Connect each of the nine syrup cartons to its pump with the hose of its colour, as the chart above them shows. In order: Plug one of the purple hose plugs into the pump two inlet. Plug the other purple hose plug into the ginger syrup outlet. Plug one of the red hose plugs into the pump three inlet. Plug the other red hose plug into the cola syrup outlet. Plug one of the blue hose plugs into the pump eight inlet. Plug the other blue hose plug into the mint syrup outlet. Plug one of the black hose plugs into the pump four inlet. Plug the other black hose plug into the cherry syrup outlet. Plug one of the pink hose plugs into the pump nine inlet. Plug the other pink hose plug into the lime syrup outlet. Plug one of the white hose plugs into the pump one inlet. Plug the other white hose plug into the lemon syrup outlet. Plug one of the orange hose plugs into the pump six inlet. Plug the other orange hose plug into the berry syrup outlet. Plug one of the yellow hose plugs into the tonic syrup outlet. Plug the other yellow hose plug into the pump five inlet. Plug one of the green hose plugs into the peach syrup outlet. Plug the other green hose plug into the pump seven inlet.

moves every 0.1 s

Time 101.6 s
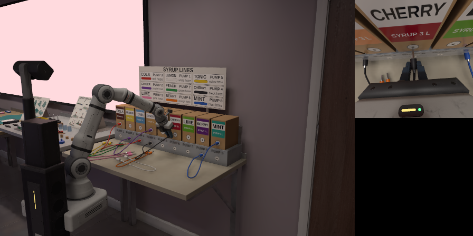C511 R487624724533584543580500439016e400542645

R504500505
R503500505
R504499504
R503499505
R503499505
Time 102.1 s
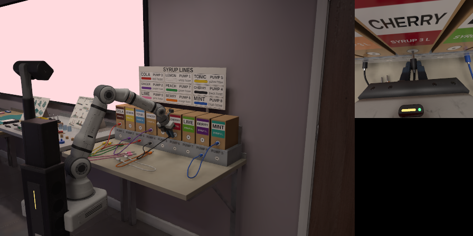C511 R489625726533584543580500439016e402543646

R504499505500500500500
R504500506
R505500507
R504500506
R505500507
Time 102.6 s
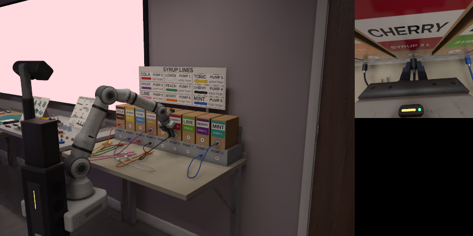C511 R491625728532585542579500439016e404545648

R506500508
R506500509
R507500510
R506500508501500500500
R505500507
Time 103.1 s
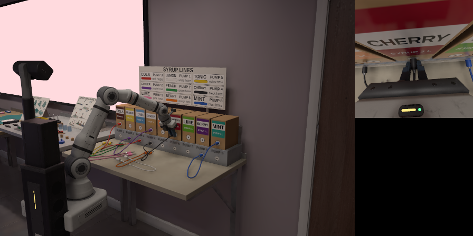C511 R492624730532585542579500439016e406546650

hold
hold
R501500502
R500500500
R499500500
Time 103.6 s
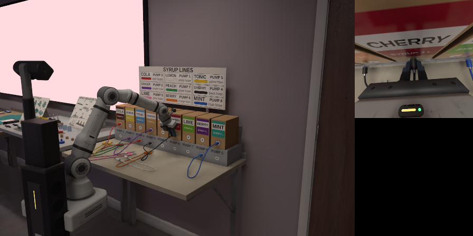C511 R492624730532585542579501439016e406546650

hold
hold
R499500500500499500510
hold
hold
R500500499500500500500
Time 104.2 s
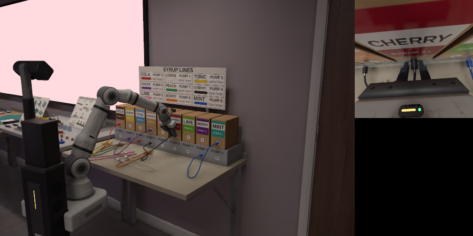C511 R492625730532585543579500439026e405546649

hold
hold
hold
R498492498
R493484495
R480473489500501500500
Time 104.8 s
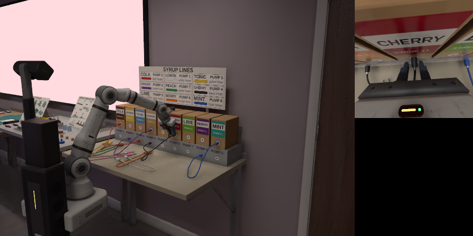C511 R490621729532584543579500439026e404544648

R465469486500502500500
R449472487500506500500
R438483489500510500500
R433495492500514500500
R432502494500516500500
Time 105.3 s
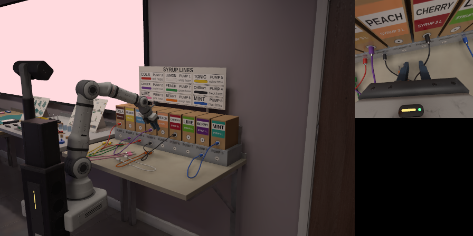C511 R462611723540584537568500427026e383536635

R433509496500517500500
R433513497500517500500
R433518497501518500500
R434521497501519500500
R436527497500520500500
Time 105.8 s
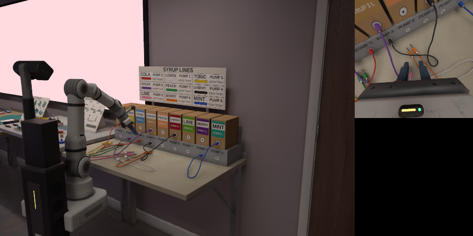C511 R428619721551583524542500409026e371534627

R440532498500519500500
R449539499500518500500
R461542499500515500500
R480536500499510501500
R496525501
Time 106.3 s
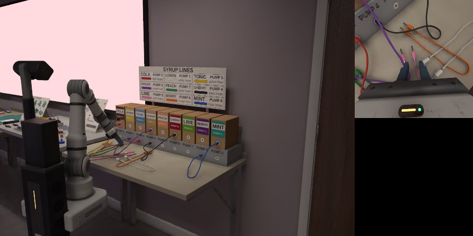C511 R409637721556582510518500402026e370535638

R503512501500501501500
hold
R499500500
hold
R500501500
R504505500500499501500
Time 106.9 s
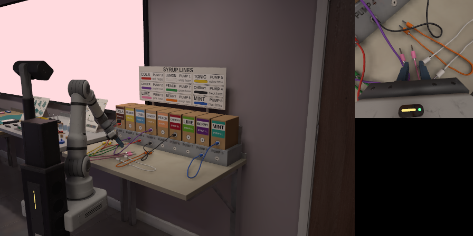C511 R409640721555583510518500402026e370536641

R508511501500497501500
R513519502499492503500
R516525504499489504500
R518528504499492503500
R517527504
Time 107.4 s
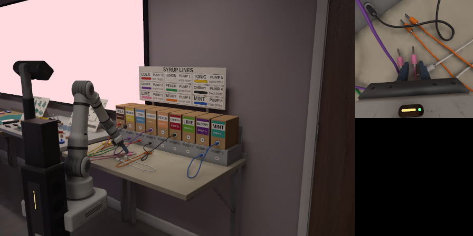C511 R416651722550585515530499405026e373537646

R512521504
R508513502
R503505501
hold
hold
R501502500500500500473
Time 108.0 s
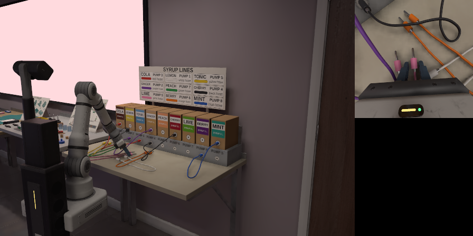C511 R419655723550585515530500405026e375539651

hold
hold
hold
hold
hold
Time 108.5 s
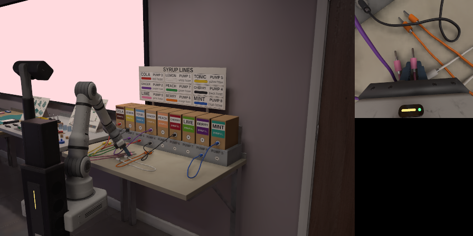C511 R419655723550585515530500405016e375539651

hold
hold
R499492501
R497480500501499500500
R493459498501498498500
R490441496501498497500
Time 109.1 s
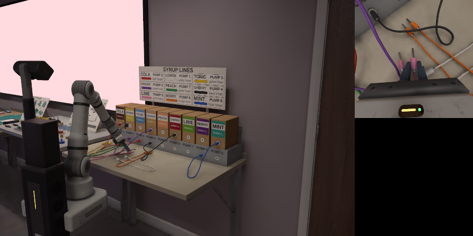C511 R417644723551584517532500405016e374537644

R488428497502497495500
R487422497502496494500
R487420497502495494500
R487420497502495495500
R489419497502495495500
